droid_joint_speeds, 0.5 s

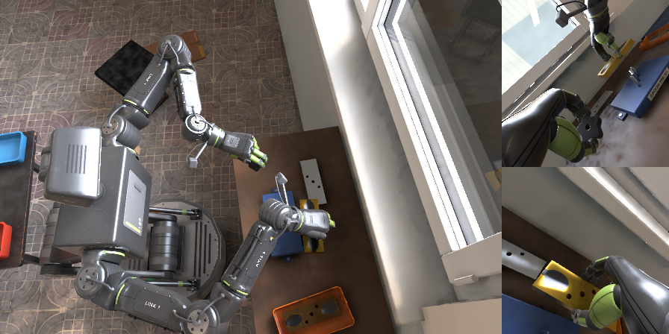R joints 102 23 -86 79 69 -79 57, 613 -72 109, 0 2 -100, 100 1 0, 48, tips 15 15 125, 24 78 125, 6 78 126, -10 40 58, -21 40 53. L joints 105 62 -97 141 35 -64 73, 454 141 96, 48 -8 -87, -81 34 -48, 36, tips 15 -21 124, 24 -75 125, 6 -69 125, -10 -43 56, -22 -42 51. Torso joints 226. Base. Camera 504 -333 1158, -6 40 -92, 100 -2 -7

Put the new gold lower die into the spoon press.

[0.03, 0.11, 0.01, 0.62, 0.04, -0.09, 0.30, 0.65, 0.000, 0.000, 0.000, 0.000, 0.000, 0.000, 0.000, 0.000, 0.000, -0.002, 0.001, -0.001, -0.001, 0.002, -0.001, 0.00, 0.00, 0.00, -0.01, 0.00, 0.00, 0.00, 0.79, 0.000, 0.000, 0.000, 0.000, 0.000, 0.000, 0.000, 0.000, 0.000, 0.000, 0.000, 0.000, 0.000, 0.000, 0.000, -0.001, 0.000, 0.000, 0.000]
